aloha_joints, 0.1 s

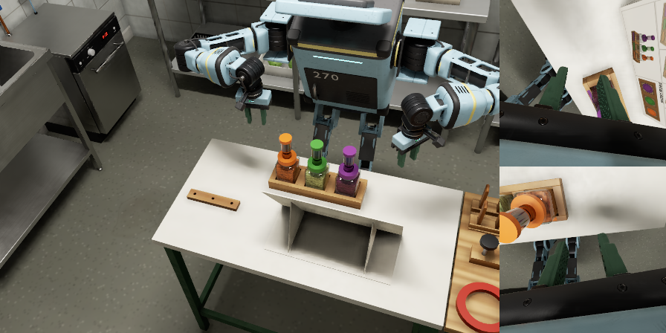R joints 115 54 -78 128 101 -100 68, 376 -220 261, 1 0 -100, 11 -99 0, 40. L joints 121 64 -89 123 -81 96 -68, 401 291 243, 0 0 -100, 80 -60 0, 40. Torso joints 449. Base. Camera 1487 336 1410, -59 -32 -74, -37 92 -11
[2.112, 1.119, -1.552, 2.143, -1.415, 1.674, -1.179, 0.36, 2.014, 0.940, -1.359, 2.225, 1.763, -1.751, 1.194, 0.37, 0.449, 0.000, 0.000, 0.000]

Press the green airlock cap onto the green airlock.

[2.111, 1.120, -1.553, 2.140, -1.416, 1.674, -1.182, 0.36, 1.975, 1.045, -1.359, 2.253, 1.729, -1.746, 1.110, 0.37, 0.449, 0.000, 0.000, 0.000]
